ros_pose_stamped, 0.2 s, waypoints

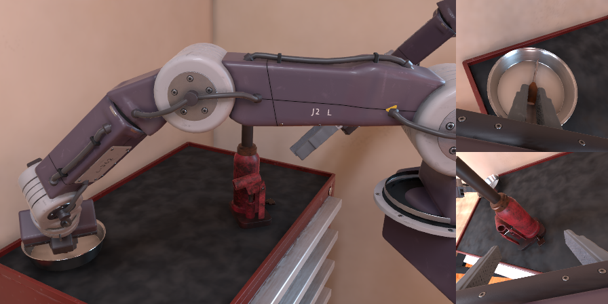R 520 155 132, 3 76 -65, 89 -31 -33, 110. L 429 655 41, 67 5 -74, 8 -100 1, 15. Camera -332 567 523, 88 -26 -39, -28 -96 1
right_pose: {position: {x: 0.5201, y: 0.1546, z: 0.1321}, orientation: {x: -0.777, y: -0.471, z: -0.228, w: 0.349}}
right_gripper: {position: 0.1100}
left_pose: {position: {x: 0.4290, y: 0.6553, z: 0.0407}, orientation: {x: -0.933, y: -0.041, z: -0.357, w: 0.012}}
left_gripper: {position: 0.0153}

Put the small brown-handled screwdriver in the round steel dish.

right_pose: {position: {x: 0.5199, y: 0.1542, z: 0.1322}, orientation: {x: -0.777, y: -0.471, z: -0.228, w: 0.350}}
left_pose: {position: {x: 0.4286, y: 0.6551, z: 0.0352}, orientation: {x: -0.933, y: -0.040, z: -0.358, w: 0.015}}
left_gripper: {position: 0.0363}
